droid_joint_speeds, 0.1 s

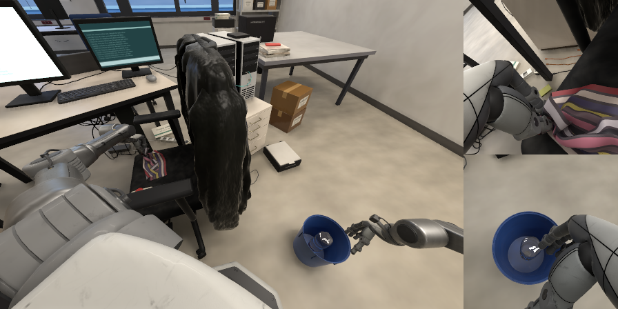R joints 63 62 -99 84 -90 35 -133, 540 -272 477, -44 27 -86, 88 -7 -47, 91, tips 10 -3 134, 25 105 136, 7 105 136, -11 105 132. L joints -2 70 -4 58 82 -42 -8, 411 856 513, -6 -6 -100, -91 -41 8, 0, tips 17 -41 135, 25 -55 136, 6 -54 136, -11 -51 132. Torso joints 478. Camera 122 44 1178, 59 37 -72, 53 -85 0

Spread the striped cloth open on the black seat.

[0.00, 0.00, 0.00, 0.00, 0.00, 0.00, 0.00, 0.12, 0.000, 0.000, 0.000, 0.000, 0.000, 0.000, 0.000, 0.000, 0.000, 0.000, 0.000, 0.000, 0.04, -0.05, -0.21, 0.12, -0.67, 0.08, 1.04, 1.00, 0.000, 0.000, 0.000, 0.000, 0.000, 0.000, 0.000, 0.000, 0.000, 0.000, 0.000, 0.000, 0.000]
